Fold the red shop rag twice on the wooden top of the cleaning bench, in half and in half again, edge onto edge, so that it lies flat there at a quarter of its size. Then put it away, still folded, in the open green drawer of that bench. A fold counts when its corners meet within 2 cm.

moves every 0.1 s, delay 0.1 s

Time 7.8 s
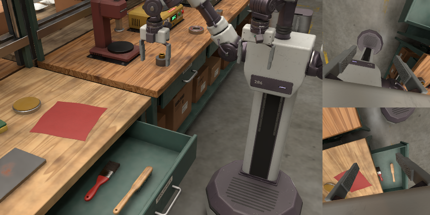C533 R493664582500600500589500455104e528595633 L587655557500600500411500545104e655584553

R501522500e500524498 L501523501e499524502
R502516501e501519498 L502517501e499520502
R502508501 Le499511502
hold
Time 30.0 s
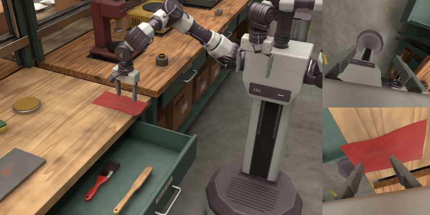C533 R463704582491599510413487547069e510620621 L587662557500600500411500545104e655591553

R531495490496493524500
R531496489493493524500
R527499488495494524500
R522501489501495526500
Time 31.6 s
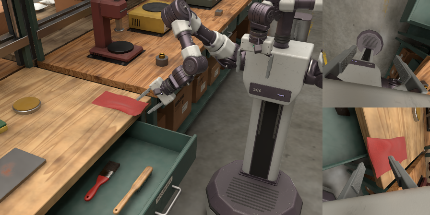C533 R477713575428569509437429532064e515618603 L587662557500600500411500545104e655591553

R487508509e492507507
R487504509e495502509
R488501507e498500508
R493500504e499500505
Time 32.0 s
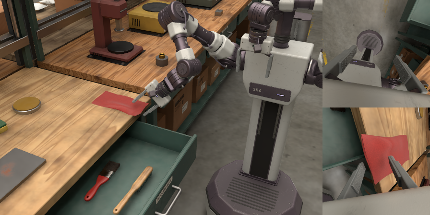C533 R472716579428569508437430532064e512620606 L587662557500600500411500545104e655591553

R498499502
hold
R502498501500500500493
R501499501
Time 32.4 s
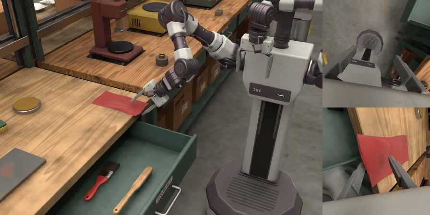C533 R471716579428569508437430532063e512620607 L587662557500600500411500545104e655592554

hold
R501499500
hold
R501498500500500501487
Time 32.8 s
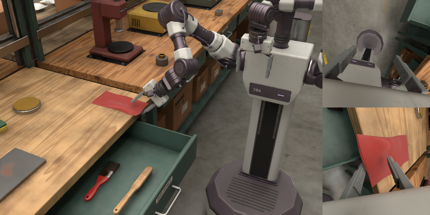C533 R471716579428569508437430532057e512620607 L587662557500600500411500545104e655592554

R501498500
hold
hold
R502498499500500500481
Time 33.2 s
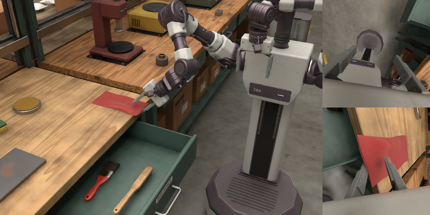C533 R471716579428568508437429532044e512620606 L587662557500600500411500545104e655592554

R503498499
R505496497500500500460
R507495497
R507494497
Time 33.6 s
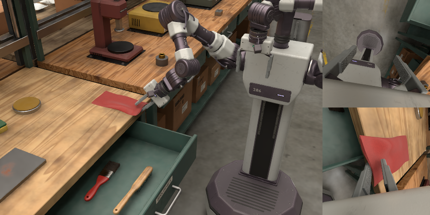C533 R472715578428569509437429532014e513619605 L587662557500600500411500545104e655592554

R505497498
hold
R501500500
hold
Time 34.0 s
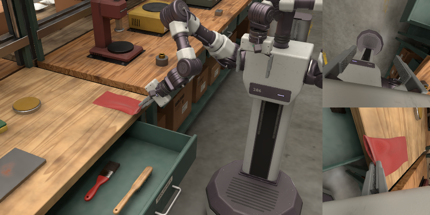C533 R473715577428569508437429532003e514619604 L587662557500600500411500545104e655592554

hold
R500492502497500495500
R497484503495500490500
R495478505492500485500
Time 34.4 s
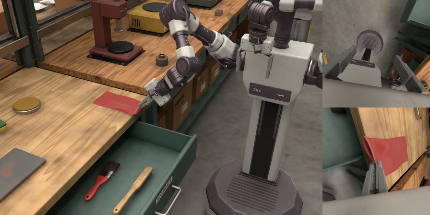C533 R472712577432573507433434534003e513618612 L587662557500600500411500545104e655592554

R493478506491500483500
R489476507490500480500e495505564
R486475507489500478500e498507557
R482475509489500477500
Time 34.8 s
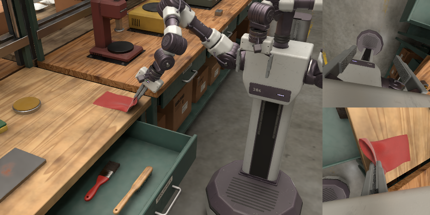C533 R469705580449586498421454540003e511618632 L587662557500600500411500545104e655592554

R480478511489500478500
R477483514490500481500
R475487514492500485500
R474491515494500489500
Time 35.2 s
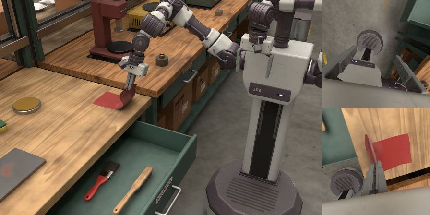C533 R459697585476596484412486545003e509624647 L587662557500600500411500545104e655591553

R473494515496500492500
R472500516497500495500
R472505516498500497500
R473512517
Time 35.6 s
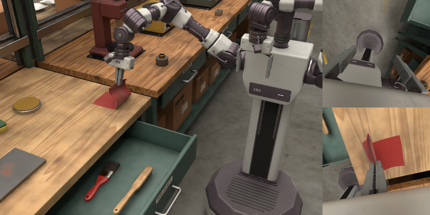C533 R448697591485597479411496545003e507626645 L587662557500600500411500545104e655591553

R475516515
R478518513500500500500
R482518511
R487519508
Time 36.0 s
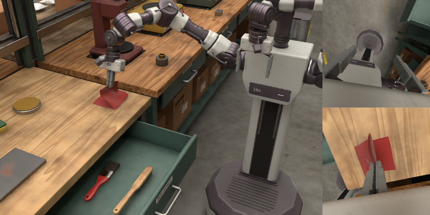C533 R440703595486597479411497545003e505629643 L587662557500600500411500545104e655591553

R490520506
R494521504
R498521503
R501514501
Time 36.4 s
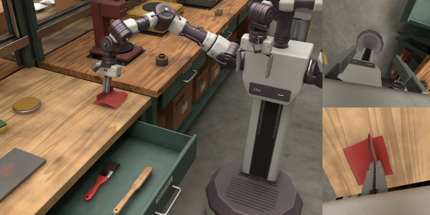C533 R436711597486597479411497545003e502634642 L587662557500600500411500545104e655591553

hold
hold
hold
hold
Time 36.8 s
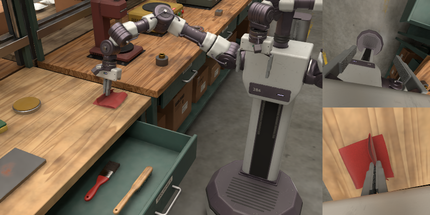C533 R436714597485597479411496545003e501636643 L587662557500600500411500545104e655591553

R500498502500500500511
R497497504500500500520
R494496506500500502500
R491496507501500503520
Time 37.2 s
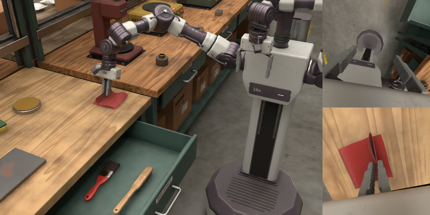C533 R434713598485597479411496545018e501636643 L587662557500600500411500545104e655591553

R490496507503500505500
R491494506504499507511
R497487503505492508500
R502479500507483508511
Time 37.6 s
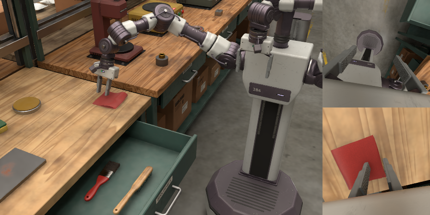C533 R431712600478596483410487542038e502634642 L587662557500600500411500545104e655591553

R508473497511471507500
R512474495516464506508e511477478
R515480493520458505500e512476470
R516487491522457503506
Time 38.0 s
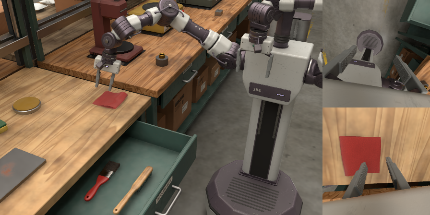C533 R434703599476597491403475496051e506625636 L587662557500600500411500545104e655592553

R520492488524453501500
R524494485525450498505
R528495482525445497500
R527495481523445496500
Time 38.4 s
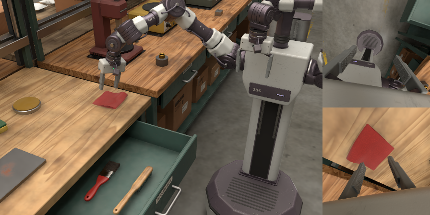C533 R442700593478597507428488432060e513616620 L587662557500600500411500545104e655592553

R520497487514462497500
R510498495506482498500
hold
R500499502500500500500
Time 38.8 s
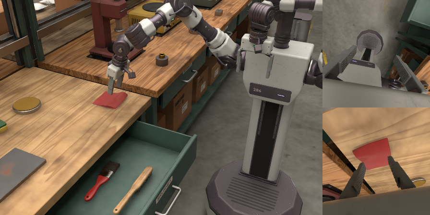C533 R447700589477597512455501411060e517613614 L587662557500600500411500545104e655591554

R501499500
R505504502500498501500
R511514507500494500500e495502517
R512522510500493500500
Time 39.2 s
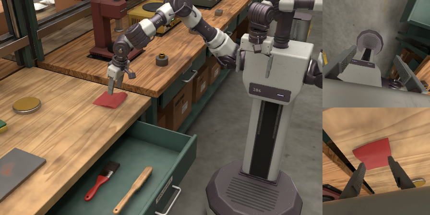C533 R447701590477596512456501410060e517612614 L587662557500600500411500545104e655592553

R509524507499495500500
R505523502
R503519499
R502515499
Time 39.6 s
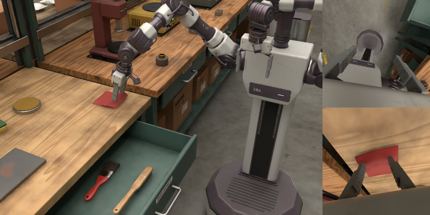C533 R450711592476597510462500408060e514615620 L587662557500600500411500545104e655591553

R501511500
R501507501
R501503501
R501497501
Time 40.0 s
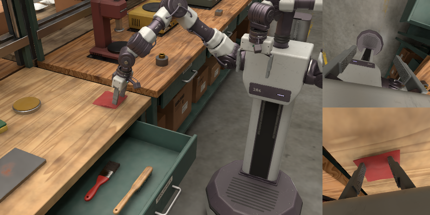C533 R450714592476597510462500408060e513616620 L587662557500600500411500545104e655591553

R501490501
R499482500
R497476498
R493474495
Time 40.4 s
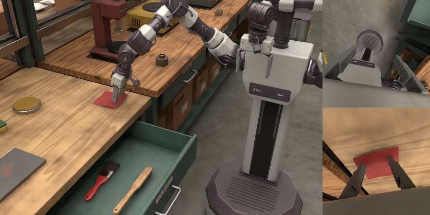C533 R449709592476597510462500408060e515614620 L587662557500600500411500545104e655591553

R489473492
R490478492
hold
R499495499
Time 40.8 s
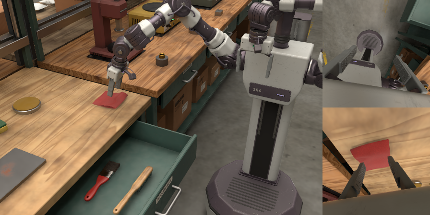C533 R445701589476597510462500408060e516613615 L587662557500600500411500545104e655591553

hold
R501499501
R501501502
R498512506
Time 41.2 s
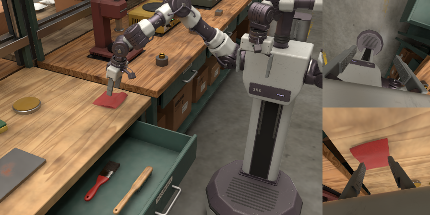C533 R445701589476597510462500408060e516613615 L587662557500600500411500545104e655591553

R494522510
R493527511
R494523509
R498516505
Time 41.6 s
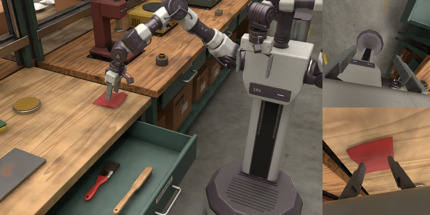C533 R443710592476597510462500408060e512618617 L587662557500600500411500545104e655591553

R501512502
R502508500
R502505500
R503503498500504499500
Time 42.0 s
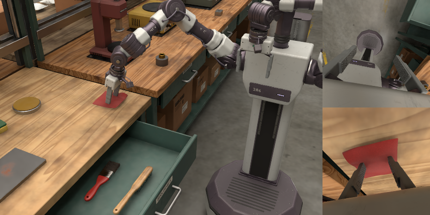C533 R442714593476597510462500408060e511619617 L587662557500600500411500545104e655591553

R505502495499510498500
R508502490499518498500
R510502487498524497500
R513502482496532496500
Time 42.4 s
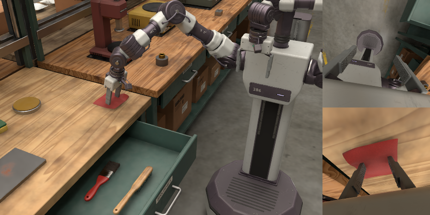C533 R444714591479597513448501415060e510620614 L587662557500600500411500545104e655591553

R515502480495539495500
R517503477494546496500
R518503474493549496500
R519502473492550497500e491519491
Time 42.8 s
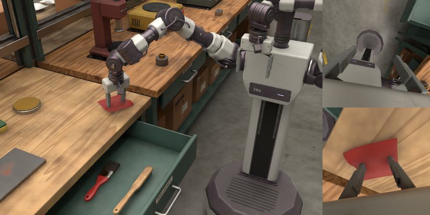C533 R450715582494599514409500459060e508626605 L587662557500600500411500545104e655591553

R519503473492550498500e490517497
R517503475492548500500e490514503
R516502477493544501500
R514502481494537501500
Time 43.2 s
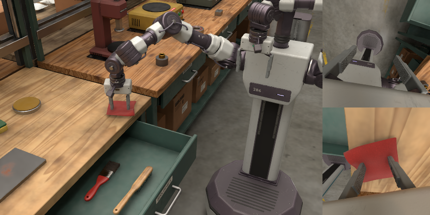C533 R456715572501600505402500519060e505631606 L587662557500600500411500545104e655592554

R511502484495530501500
R508502489497521501500
R506501492498515501500
R504497496
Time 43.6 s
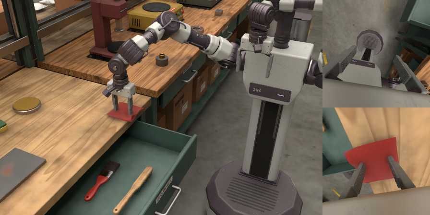C533 R458715567501600500412501548060e504632608 L587662557500600500411500545104e655592554

R503492498
R505485499502500500500
R509478498504499501500
R513475497507498505500
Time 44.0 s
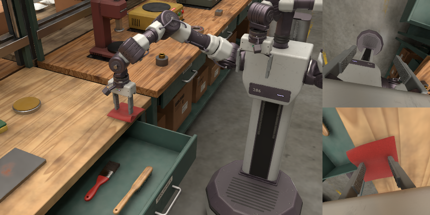C533 R460711566501600502413499550060e506629606 L587662557500600500411500545104e655592554

R514477496508497510503
R511484494506496517500
R507490492501495523504
R504494490495493525500
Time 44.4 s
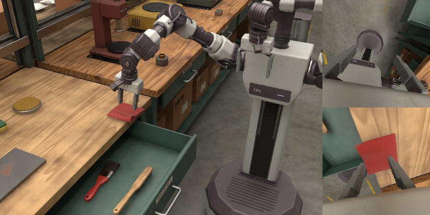C533 R463704564481598509413479545060e511622607 L587662557500600500411500545104e655592554

R505495489491492524500
R508497490493493524500
R512500492499495525500
R515503492506496529500e516492463
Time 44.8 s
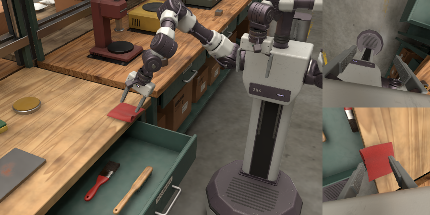C533 R466703560450587500421454540064e512618614 L587662557500600500411500545104e655592554

R516504492509497531500e510507445
R512503494507498523500e502515457
R505501497
R500499502501500502497
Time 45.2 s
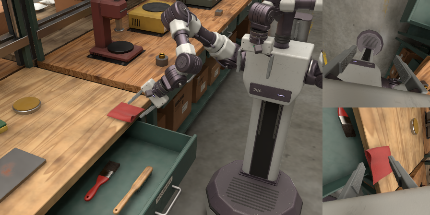C533 R470705557427568505437429532064e515620600 L587662556500600500411500545104e655592554

hold
hold
R502499499
hold
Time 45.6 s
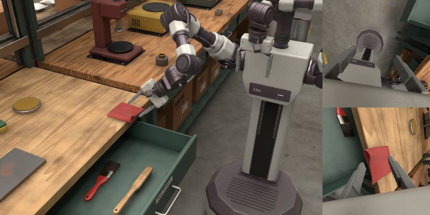C533 R470705558427568505437430532061e515620600 L587662557500600500411500545104e655592554

hold
hold
hold
R503511505
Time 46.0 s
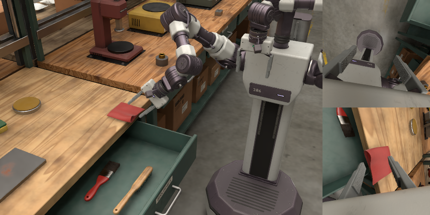C533 R469705558427568505437430532061e515620599 L587662557500600500411500545104e655592554

R504523509
R503527510e494511492
R499522509e496508494
R494513508
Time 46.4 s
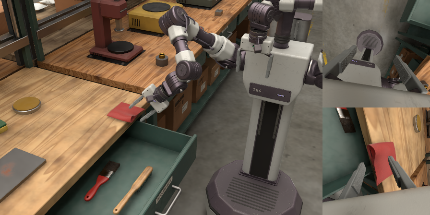C533 R470713560427568505437430532061e513623598 L587662557500600500411500545104e655592554

R489508509
R486503509
R487502508
R492500505
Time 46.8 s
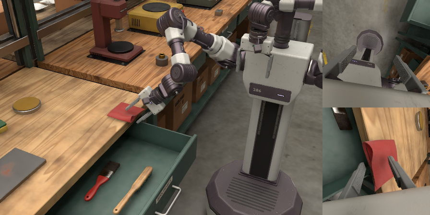C533 R465716564427568505437430532061e510626601 L587662557500600500411500545104e655592554

hold
hold
R502499500500500501496
R501499500
